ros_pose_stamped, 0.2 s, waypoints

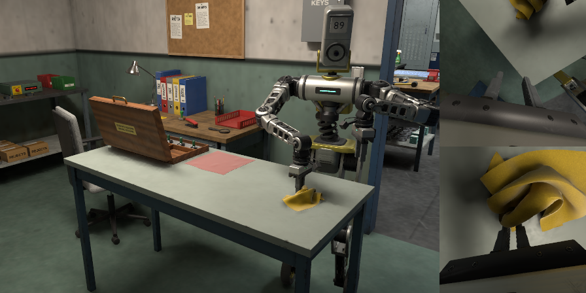R 502 1 13, 1 0 -100, 98 -21 1, 13. L 450 219 182, -1 0 -100, -88 -48 1, 40. Base. Camera 1953 413 680, -84 -45 -30, -47 88 -1
right_pose: {position: {x: 0.5019, y: 0.0011, z: 0.0134}, orientation: {x: 0.779, y: 0.627, z: 0.005, w: 0.002}}
right_gripper: {position: 0.0129}
left_pose: {position: {x: 0.4503, y: 0.2187, z: 0.1825}, orientation: {x: 0.860, y: -0.510, z: -0.002, w: 0.002}}
left_gripper: {position: 0.0402}
base: {forward: 0.0000, left: 0.0000, turn_left: 0.000}

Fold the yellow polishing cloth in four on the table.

right_pose: {position: {x: 0.5015, y: 0.0002, z: 0.0104}, orientation: {x: 0.779, y: 0.627, z: -0.001, w: 0.000}}
right_gripper: {position: 0.0079}
left_pose: {position: {x: 0.4507, y: 0.2187, z: 0.1824}, orientation: {x: 0.860, y: -0.510, z: -0.002, w: 0.002}}
